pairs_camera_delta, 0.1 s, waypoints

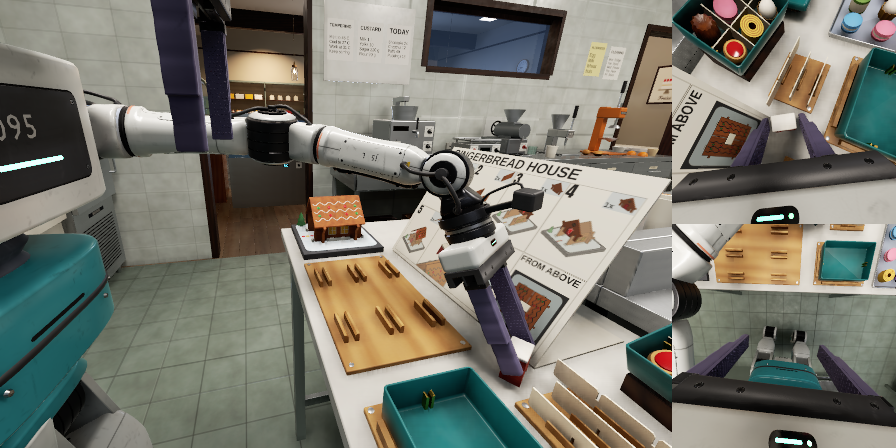R -134 -97 326, -2 94 33, 16 33 -93, 128. L 244 172 416, 35 94 -3, -68 23 -70, 54. Camera 1193, 2 -94 -33

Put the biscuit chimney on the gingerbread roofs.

R: position x=+0 y=+0 z=+0 | L: position x=+0 y=-1 z=+0 rotation rx=+0.1 ry=+0.1 rz=+0.2 grip=-3
